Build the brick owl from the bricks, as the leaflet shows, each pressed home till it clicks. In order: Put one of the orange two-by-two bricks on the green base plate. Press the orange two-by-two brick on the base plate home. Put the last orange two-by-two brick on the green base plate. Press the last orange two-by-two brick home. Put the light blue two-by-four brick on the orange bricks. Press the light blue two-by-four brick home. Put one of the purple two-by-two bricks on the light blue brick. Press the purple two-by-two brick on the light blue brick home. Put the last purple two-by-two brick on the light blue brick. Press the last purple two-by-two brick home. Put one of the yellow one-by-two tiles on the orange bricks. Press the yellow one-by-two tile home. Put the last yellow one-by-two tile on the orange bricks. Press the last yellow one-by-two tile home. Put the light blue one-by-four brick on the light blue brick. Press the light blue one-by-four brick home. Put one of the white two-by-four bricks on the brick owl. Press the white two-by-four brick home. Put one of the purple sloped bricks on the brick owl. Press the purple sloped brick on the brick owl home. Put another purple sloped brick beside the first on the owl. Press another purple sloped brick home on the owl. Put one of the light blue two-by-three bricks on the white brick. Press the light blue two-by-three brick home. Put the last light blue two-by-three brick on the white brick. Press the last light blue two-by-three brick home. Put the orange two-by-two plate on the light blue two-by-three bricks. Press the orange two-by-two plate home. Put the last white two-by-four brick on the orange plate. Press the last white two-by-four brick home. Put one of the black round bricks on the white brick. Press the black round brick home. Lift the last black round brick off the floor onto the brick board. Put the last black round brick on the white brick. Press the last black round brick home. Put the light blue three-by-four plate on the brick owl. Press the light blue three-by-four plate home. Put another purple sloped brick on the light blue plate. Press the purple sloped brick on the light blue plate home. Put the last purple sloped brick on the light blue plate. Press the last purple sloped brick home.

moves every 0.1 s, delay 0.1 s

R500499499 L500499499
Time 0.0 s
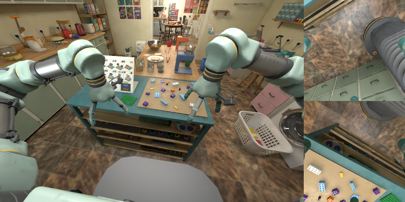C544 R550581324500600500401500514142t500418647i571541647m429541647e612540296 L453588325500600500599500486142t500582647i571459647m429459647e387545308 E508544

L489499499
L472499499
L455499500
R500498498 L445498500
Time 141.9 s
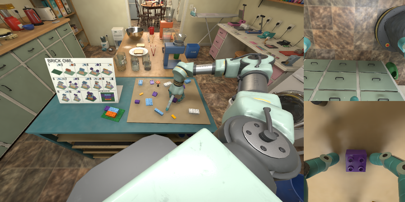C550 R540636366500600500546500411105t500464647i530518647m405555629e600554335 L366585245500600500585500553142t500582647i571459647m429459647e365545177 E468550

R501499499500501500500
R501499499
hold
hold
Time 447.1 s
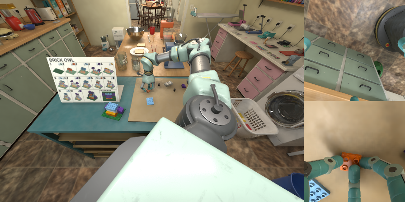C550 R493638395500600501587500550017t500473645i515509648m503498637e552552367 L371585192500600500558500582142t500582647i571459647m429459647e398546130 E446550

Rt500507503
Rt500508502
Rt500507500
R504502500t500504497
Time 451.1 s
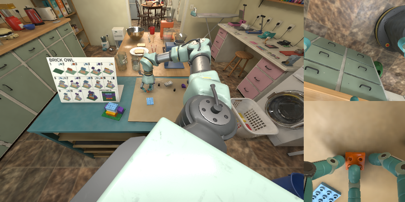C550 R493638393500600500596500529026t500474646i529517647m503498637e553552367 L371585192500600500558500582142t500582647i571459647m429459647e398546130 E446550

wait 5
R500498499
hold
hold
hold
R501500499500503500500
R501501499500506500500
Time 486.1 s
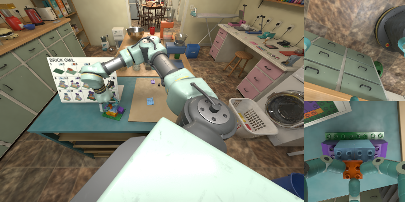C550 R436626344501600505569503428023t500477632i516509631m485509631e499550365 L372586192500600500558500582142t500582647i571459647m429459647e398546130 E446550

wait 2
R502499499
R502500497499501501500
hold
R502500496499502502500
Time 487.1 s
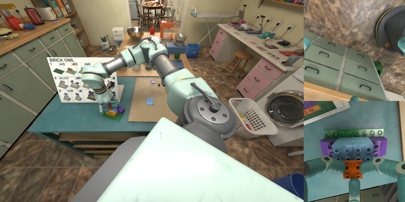C550 R436626342499600504568504427023t500477632i516509632m485509631e501550365 L372586192500600500558500582142t500582647i571459647m429459647e398546130 E446550

hold
R502500498
hold
hold
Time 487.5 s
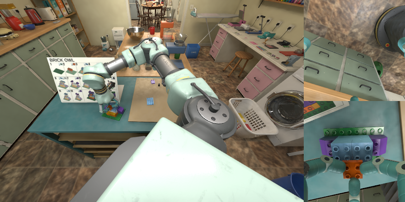C550 R436626342497600503567504426023t500477632i516509632m485509632e501551366 L372586192500600500558500582142t500582647i571459647m429459647e398546130 E446550

hold
R501500499499500500500
R501499498
R501499498499500501500
R500499498499500501500
R500499497498500501500t500502499i496499498m502498498
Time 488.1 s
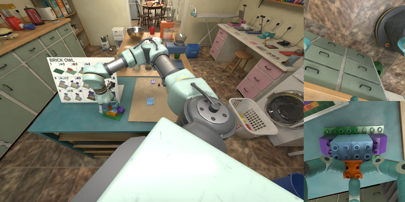C550 R436626341497600502567504426023t500477632i516509632m485509632e502551366 L372586192500600500558500582142t500582647i571459647m429459647e398546130 E446550

hold
hold
R501499499t500502500
hold
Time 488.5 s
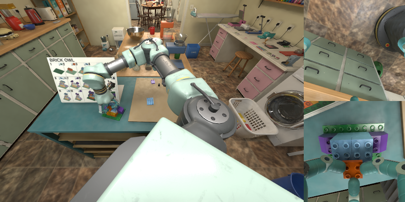C550 R436626340497600501567503426023t500477632i515509632m484508631e502551366 L372586192500600500558500582142t500582647i571459647m429459647e398546130 E446550

hold
hold
R501499499500501501500i497498498m503500499
R501499499500501502500
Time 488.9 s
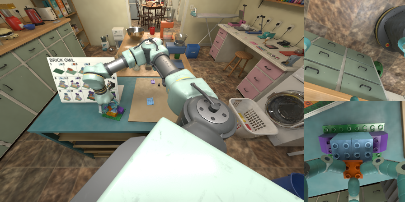C550 R436626340497600501567503426023t500477632i515509632m484508631e502551366 L372586192500600500558500582142t500582647i571459647m429459647e398546130 E446550

hold
R501500500
R502501500
hold
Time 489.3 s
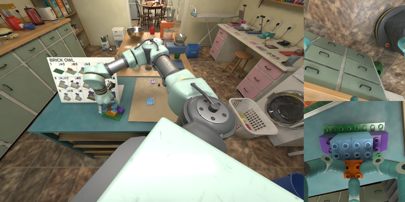C550 R435626340495600501567504425023t500477632i516509632m485508631e502552366 L372586192500600500558500582142t500582647i571459647m429459647e398546130 E446550

hold
Rt500502499i496497498m504500499
Rt500503498i495497497m504499498
hold
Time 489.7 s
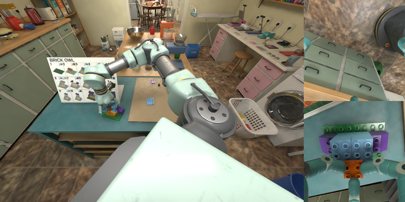C550 R435626340495600501567504425023t500477632i516509631m485509632e502552366 L372586192500600500558500582142t500582647i571459647m429459647e398546130 E446550

hold
R501501500
R501502500
hold
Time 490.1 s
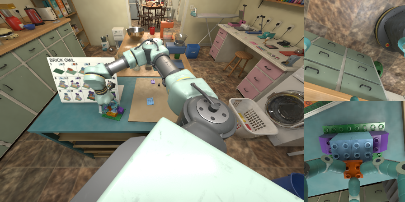C550 R436626340495600501566504425023t500477632i516509631m485509632e502552366 L372586192500600500558500582142t500582647i571459647m429459647e398546130 E446550

R502503500
R502503500
R502504500
hold
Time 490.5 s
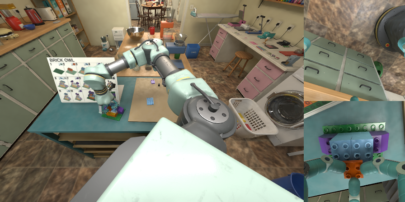C550 R435627340495600501566504425023t500477632i516509631m485509632e502552366 L372586192500600500558500582142t500582647i571459647m429459647e398546130 E446550

R501503500
hold
hold
R502503500500500500500
hold
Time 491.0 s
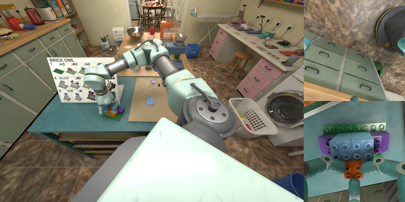C550 R435627340495600501566504425023t500478631i516509631m485509631e502553366 L372586192500600500558500582142t500582647i571459647m429459647e398546130 E446550

Rt500502500i495496498m505499498
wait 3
R501504500
hold
R502505500
hold
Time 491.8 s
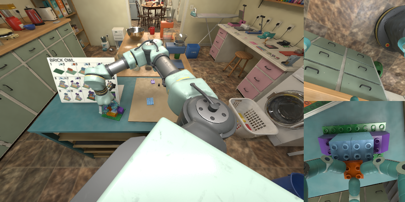C550 R435627340494600501566505425023t500477631i516509631m485509631e502553366 L371586192500600500558500582142t500582647i571459647m429459647e398546130 E446550

hold
hold
hold
R502503500
R501502500
R501501500
R501500500
R502500500500500500500
R502499500
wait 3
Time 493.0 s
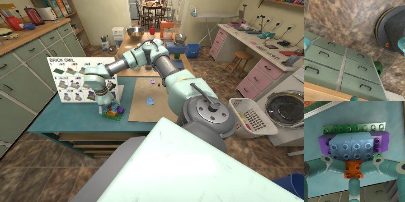C550 R435627340495600501566505425023t500477632i516509632m485509632e502552366 L372586192500600500558500582142t500582647i571459647m429459647e398546130 E446550

Rt500501500i497498499m503500499
Rt500500499i499500500m501500500
Rt500498500i501501500m499501500
Rt500497500i503502500m497502500
Rt500496500i504502500m496502500
Rt500493500i509505500m491505500
Rt500496501i510505501
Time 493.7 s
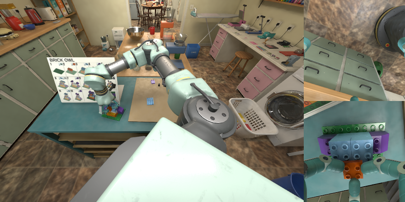C550 R436627340495600501566504425030t500473632i518511631m482510632e502552366 L372586192500600500558500582142t500582647i571459647m429459647e398546130 E446550

Rt500499501
Ri502501501
hold
hold
Ri499500500
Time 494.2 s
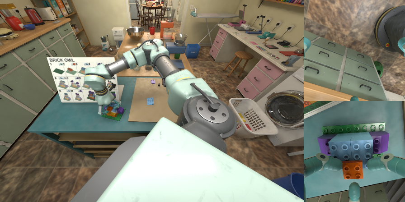C550 R436627340495600501566504425042t500471633i525515633m475514632e502552366 L372586192500600500558500582142t500582647i571459647m429459647e398546130 E446550

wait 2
R501496500
R501491499
R500486497500499499500
R499483496500497498500
R498481494500496497500
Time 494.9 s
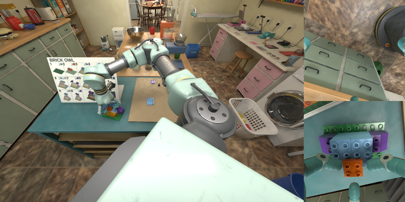C550 R435625340495600501567504425042t500471633i525515633m475514632e502550366 L372586192500600500558500582142t500582647i571459647m429459647e398546130 E446550

R498481493499496497500
R498480493499496497500
R498482494499496497500
R499486496
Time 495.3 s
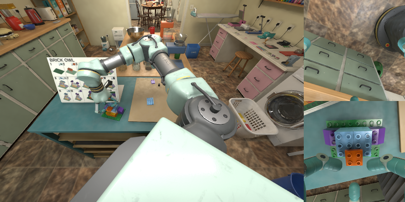C550 R435619338498600500570501428042t500471633i525515633m475514632e499547365 L372586192500600500558500582142t500582647i571459647m429459647e398546130 E446550

hold
hold
hold
hold
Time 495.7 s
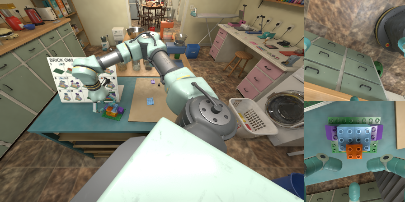C550 R434616337500600500571500430042t500471633i525515633m475514632e498545364 L372586192500600500558500582142t500582647i571459647m429459647e398546130 E446550

Rt500491504i494497503m506497503
Ri505503504m494503504
Ri507504504m489506504
Ri509505504m487507504
Ri506503504m487508503
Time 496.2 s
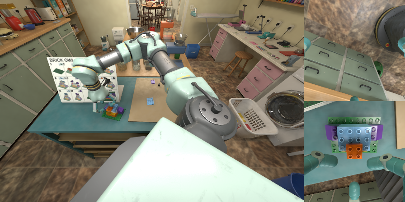C550 R434616337500600500571500430055t500463637i529517637m469518637e498545364 L372586192500600500558500582142t500582647i571459647m429459647e398546130 E446550

Ri505503504m486508502
Rt500499502i505503503m486508501
Rt500497504i505503503m486508500
Rt500494506i505503503m486508499
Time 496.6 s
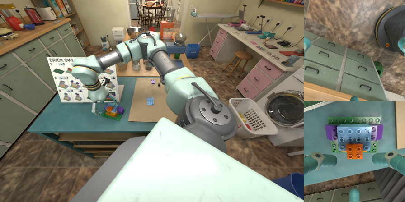C550 R434616337500600500571500430073t500462638i536521642m453527640e498545364 L372586192500600500558500582142t500582647i571459647m429459647e398546130 E446550

Rt500492506i505503503m487508499
Rt500491505i505503502m490506499
Rt500492503i505503502m492505499
Ri504502502m493504500
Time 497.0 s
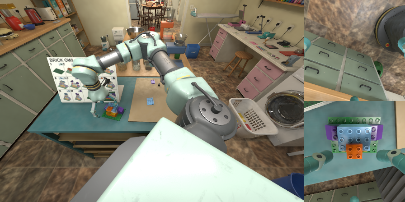C550 R434616337500600500571500430097t500451646i542524645m438536639e498545364 L372586192500600500558500582142t500582647i571459647m429459647e398546130 E446550

Rm494503500
R503499500m495503500
R508498503500499500500m495503500
R515497506500497500500m495503500
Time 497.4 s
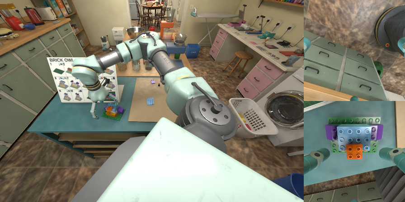C550 R434616337500600500571500430107t500448647i545526647m430540639e499545364 L372586192500600500558500582142t500582647i571459647m429459647e398546130 E446550

R524496511500496500500m495503499
R533495515500495500500m495503499
R541493519500494500500m495503499
R548492522500492500500m495503499
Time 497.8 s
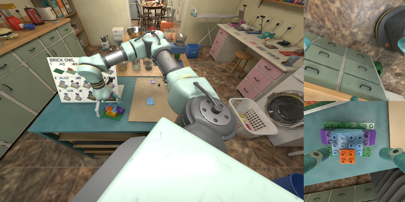C550 R441616340500600500574500433112t500448647i545526647m424544638e508544367 L372586192500600500558500582142t500582647i571459647m429459647e398546130 E446550

R552492524500491500500m495503499
R554493525500491500500m495503498
R553495527500491500500m495503498
R552497529500490500500m495503498
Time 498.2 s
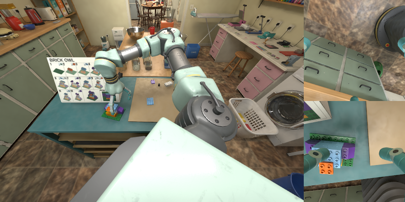C550 R457613348500600500580500440117t500448647i545526647m417548636e526543369 L372586192500600500558500582142t500582647i571459647m429459647e398546130 E446550

R551500532500490500500t500501500m495503498
R551502534500490500500m495503497
R550503535500490500500t500501500m495503497
R549504535500490499500t500501500m495503496
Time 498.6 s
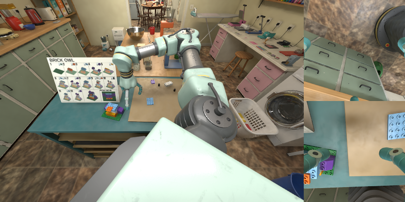C550 R472614358499600500586501449122t500449646i545526647m411552633e544545369 L372586192500600500558500582142t500582647i571459647m429459647e398546130 E446550

R548504536500489499500m495503496
R548505536501489500500t500501500m495503496
R548505536501489500500
R548504536501489500500m498501498
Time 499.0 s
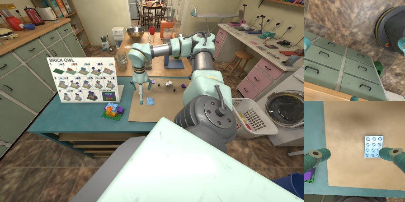C550 R486615370499600500591501459127t500450646i545526647m404556628e558547365 L371586192500600500558500582142t500582647i571459647m429459647e398546130 E446550

R548504536500489500500t500501499
R548504536500489500500
R547504536500490499500
R547503536501490499500t500501500
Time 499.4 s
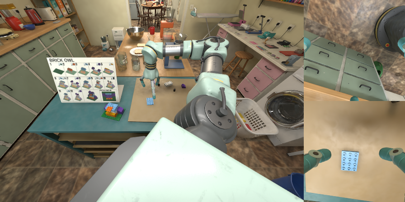C550 R501617382499600500596501471126t500451646i545526647m404556628e569551360 L371586192500600500558500582142t500582647i571459647m429459647e398546130 E446550

R547503535501490499500
R548503535501489500500
R548503535500489500500
R548503535500489500500
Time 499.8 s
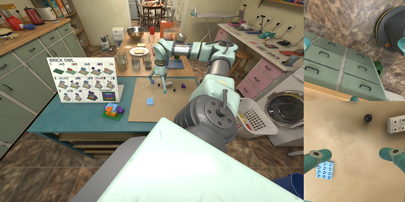C550 R515618394500600500598500481125t500452646i545526647m404556628e576553357 L371586192500600500558500582142t500582647i571459647m429459647e398546130 E446550

R547503535500489500500e509507494
R546505533501490500500
R539509528501492500500
R530514522501494499500
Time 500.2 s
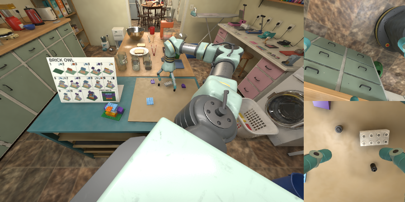C550 R529620405499600500600501493125t500452646i545526647m404556628e579554355 L371585192500600500558500582142t500582647i571459647m429459647e397546130 E446550

R519518513501496499500
R509519506
R504514501500499500500
hold
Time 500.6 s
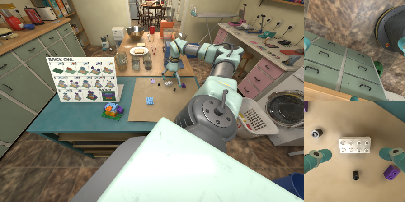C551 R539624403500600500600500495125t500452646i545526647m404556628e581553348 L369583191500600500560500580142t500582647i571459647m429459647e394544128 E446550

hold
hold
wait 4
R499498498
hold
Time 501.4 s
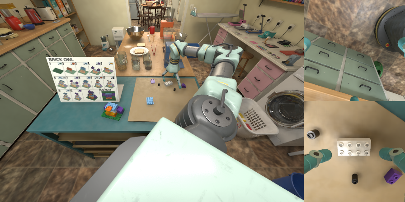C551 R540625403500600500600500495125t500452646i545526647m404556628e581553348 L369583191500600500560500580142t500582647i571459647m429459647e394544128 E446550

hold
hold
hold
R501506499
R502513499
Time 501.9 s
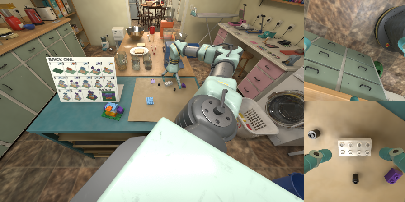C551 R539625403500600500600500495125t500452646i545526647m404556628e581553348 L369583191500600500560500580142t500582647i571459647m429459647e394544128 E446550

R502517499
R502515499
R501513499
R501511499
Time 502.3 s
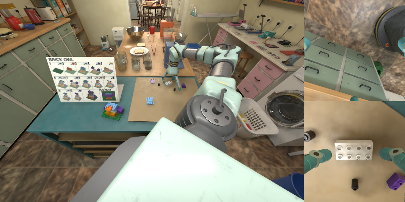C551 R540630403500600500600500495125t500452646i545526647m404556628e580553348 L369583191500600500560500580142t500582647i571459647m429459647e394544128 E446550

R500511499
R500511499
hold
hold
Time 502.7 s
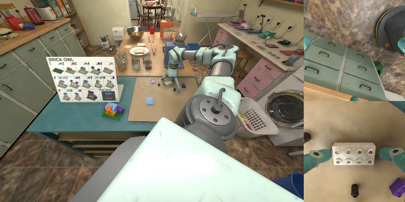C551 R540634403500600500600500495125t500452646i545526647m404556628e579553349 L369583191500600500560500580142t500582647i571459647m429459647e394544128 E446550

R501500499
hold
R501499499
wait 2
Ri487493500
hold
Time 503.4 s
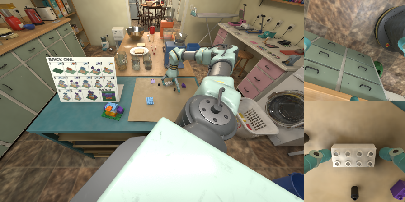C551 R540635403500600500600500495125t500452646i545526647m404556628e579553349 L369583191500600500560500580142t500582647i571459647m429459647e394544128 E446550

Ri488493500
hold
Rt500503499i493495499
Rt500504498i492493498
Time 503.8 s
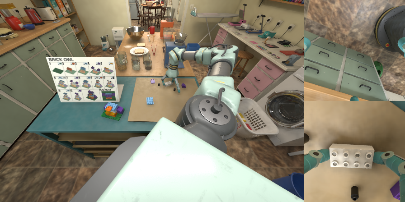C551 R540635403500600500600500495117t500451646i533520647m404556628e579553349 L369583191500600500560500580142t500582647i571459647m429459647e394544128 E446550

Ri491492497
Rt500506498i492490497
Rt500509498i494490496
Rt500512499i496489497
